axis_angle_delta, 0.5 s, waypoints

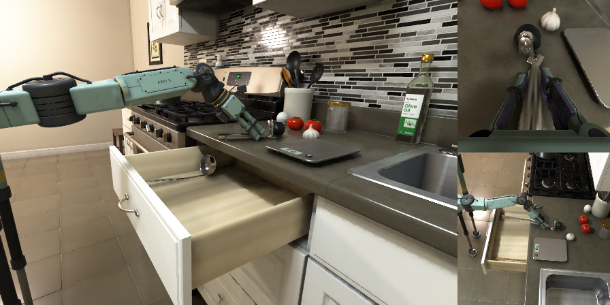R 367 872 207, 25 70 -67, 97 -22 13, 27. Camera 968 348 363, -79 55 -28, 57 82 4

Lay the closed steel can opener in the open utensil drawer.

position: -0.1 -0.9 1.6; rotation: 0.12 0.99 0.09 0.1; gripper: 0.0
